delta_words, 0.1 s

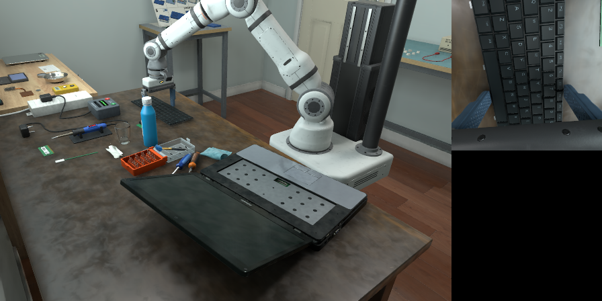R -249 528 1290, 0 100 0, -75 0 -66, 107. Base. Camera 546, 1 49 87, 100 -2 0

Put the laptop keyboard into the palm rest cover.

R up 7 cw 1 close 10 B500500500
